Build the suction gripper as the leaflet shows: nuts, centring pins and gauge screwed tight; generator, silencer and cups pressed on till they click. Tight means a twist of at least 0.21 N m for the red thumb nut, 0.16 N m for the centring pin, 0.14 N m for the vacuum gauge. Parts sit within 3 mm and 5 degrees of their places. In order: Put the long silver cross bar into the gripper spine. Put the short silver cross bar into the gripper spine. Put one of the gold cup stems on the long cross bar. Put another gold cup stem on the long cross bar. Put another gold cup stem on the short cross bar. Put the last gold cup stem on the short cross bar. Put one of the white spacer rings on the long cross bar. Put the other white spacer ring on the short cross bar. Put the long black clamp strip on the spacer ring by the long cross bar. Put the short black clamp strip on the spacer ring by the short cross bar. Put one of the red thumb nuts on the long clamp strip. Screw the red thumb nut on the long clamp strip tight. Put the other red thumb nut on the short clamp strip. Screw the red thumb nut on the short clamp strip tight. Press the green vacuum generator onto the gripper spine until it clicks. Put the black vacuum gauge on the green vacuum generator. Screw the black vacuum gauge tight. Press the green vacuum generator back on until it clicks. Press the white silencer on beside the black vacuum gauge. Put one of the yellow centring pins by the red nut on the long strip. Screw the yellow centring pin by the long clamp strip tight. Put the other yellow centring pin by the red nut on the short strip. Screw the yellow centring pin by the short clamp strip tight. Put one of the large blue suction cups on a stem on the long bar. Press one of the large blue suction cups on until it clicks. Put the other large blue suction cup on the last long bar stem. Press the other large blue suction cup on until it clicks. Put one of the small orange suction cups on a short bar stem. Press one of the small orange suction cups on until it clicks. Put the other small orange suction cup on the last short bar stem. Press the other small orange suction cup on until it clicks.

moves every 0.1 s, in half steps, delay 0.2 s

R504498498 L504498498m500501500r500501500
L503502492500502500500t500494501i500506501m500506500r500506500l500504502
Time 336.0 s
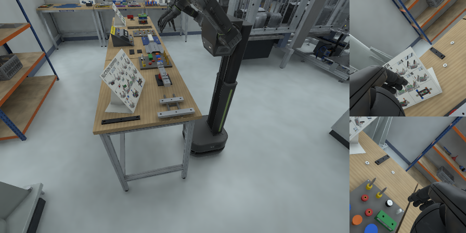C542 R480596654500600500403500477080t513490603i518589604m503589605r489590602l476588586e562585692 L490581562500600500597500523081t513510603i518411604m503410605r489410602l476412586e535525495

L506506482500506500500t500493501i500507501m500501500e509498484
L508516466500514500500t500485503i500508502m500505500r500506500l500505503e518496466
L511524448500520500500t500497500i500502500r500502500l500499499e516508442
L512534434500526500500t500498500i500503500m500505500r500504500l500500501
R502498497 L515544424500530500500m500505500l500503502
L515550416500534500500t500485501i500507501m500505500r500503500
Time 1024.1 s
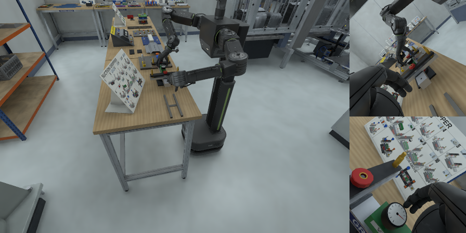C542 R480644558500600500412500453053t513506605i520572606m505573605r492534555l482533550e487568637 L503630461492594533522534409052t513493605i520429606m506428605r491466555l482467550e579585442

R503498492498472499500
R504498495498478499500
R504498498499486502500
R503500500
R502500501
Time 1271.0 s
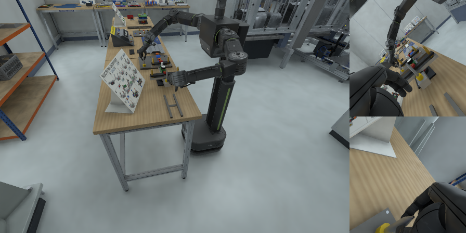C542 R431656615501600500418500442001t513529604i514549605m505537556r492534551l483533546e503580671 L503630461493594533522534409052t513493605i520429606m506428605r491466555l482467550e579585442

hold
Rm500500498r500500498l500501498
hold
hold
Rm500501499r500501499l500501499
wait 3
R504496501r500501499
R504492501
R504488501
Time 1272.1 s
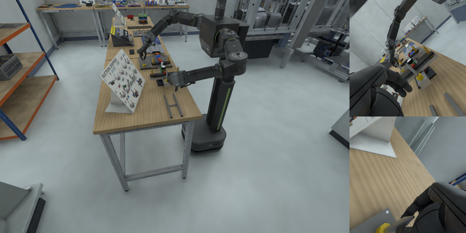C542 R432656615501600500418500442001t513529604i514549605m505538553r492535548l482535543e503580671 L503630461493594533522534409052t513493605i520429606m506428605r491466555l482467550e579585442

R502484501
R502480501
R500474500
R500470500
hold
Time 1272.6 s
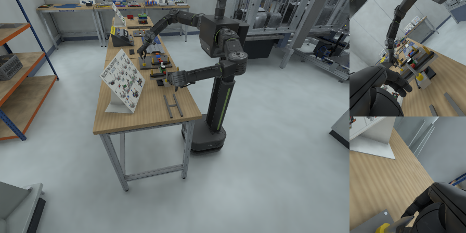C542 R432652615501600500418500442001t513529604i514549605m505538553r492535547l482535543e503579672 L503630461493594533522534409052t513493605i520429606m506428605r491466555l482467550e579585442

R502488501
hold
hold
hold
R504488501
R506478502
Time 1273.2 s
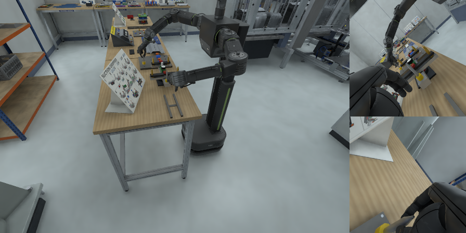C542 R431650615501600500418500442001t513529604i514549605m505538553r492535547l482535543e504578672 L503630461493594533522534409052t513493605i520429606m506428605r491466555l482467550e579585442

R507462500
R510450500
R517442500
R526440499
R541444496499500502500e526480522
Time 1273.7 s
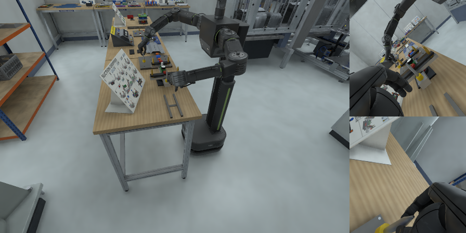C542 R433642614500600500418500442001t513529604i514549605m505538553r492535547l482535543e506576674 L503630461493594533522534409052t513493605i520429606m506428605r491466555l482467550e579585442

R556448489497500500500
R565460484497500500500t502510498r499501499
R569472482497500500500
R570484477
R571490476
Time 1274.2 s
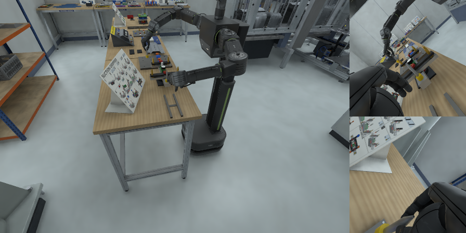C542 R444632612499600499418499442001t513529604i514549605m505538553r491536547l482535543e513573680 L503630461493594533522534409052t513493605i520429606m506428605r491466555l482467550e579585442

R572494471
R573496470
R571496468
R568500469
R560510473
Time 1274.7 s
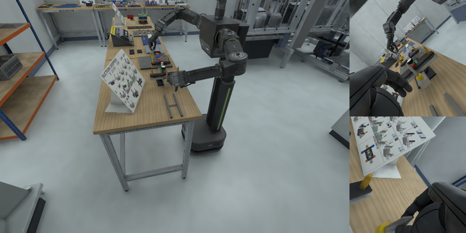C542 R458631606499600498418498442001t514529605i514549605m505538553r491536547l482535543e517574683 L503630461493594533522534409052t513493605i520429606m506428605r491466555l482467550e579585442

R552520477
R539524484e495500496
R530520490
R518512496t500506497i500494498
Rt500504498i500496499m500500501r500500501l500500501
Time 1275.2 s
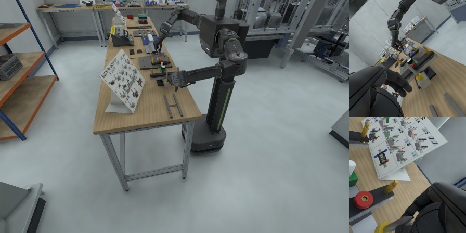C542 R469634601499600498418498442001t514529605i514549605m505538553r491536547l482535543e517575684 L503630461493594533522534409052t513493605i520429606m506428605r491466555l482467550e579585442

Rm500499502r500499502
R502500501t500504499m500499503r500499503l501499502
hold
hold
hold
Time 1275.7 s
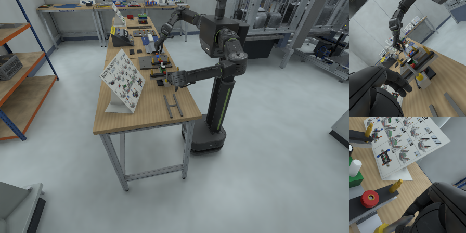C542 R470635601500600498418498442001t514529604i513549605m505537555r491535549l482534545e517575684 L503630461493594533522534409052t513493605i520429606m506428605r491466555l482467550e579585442

R500500503497500500500
hold
R500502503497500500500
R500504503
R502506501
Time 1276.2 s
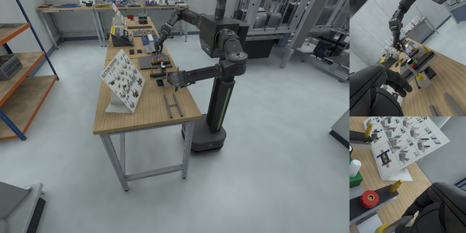C542 R469635601499600497418498442001t514529604i513549605m505537556r491535550l482534545e517576684 L503630461493594533522534409052t513493605i520429606m506428605r491466555l482467550e579585442

R502506501
hold
hold
hold
R502498501
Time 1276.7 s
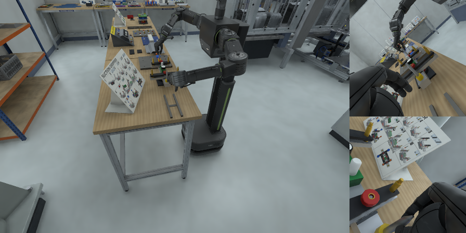C542 R469637601500600497418498442001t514529604i513549605m505537556r491535550l482534545e517576684 L503630461493594533522534409052t513493605i520429606m506428605r491466555l482467550e579585442

hold
hold
Rt499504499m500500501r500500501l500500501
hold
R502500501
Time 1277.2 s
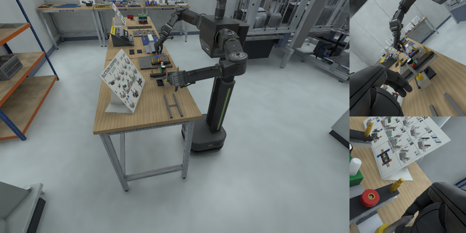C542 R469637601499600497418498442001t514529604i513549605m505537556r491535550l482534545e517576684 L503630461493594533522534409052t513493605i520429606m506428605r491466555l482467550e579585442

R502502501
hold
R503504502
hold
R503504502
